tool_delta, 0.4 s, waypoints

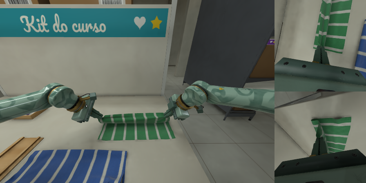R 159 335 397, -34 85 41, 1 43 -90, 2. L -196 328 378, 42 81 40, 0 44 -90, 2. Base. Head 0 26. Camera 1220, 0 44 90, 100 0 0

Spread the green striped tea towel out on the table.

R505545514504500499498 L492551516503500502498 B500500500 E500501
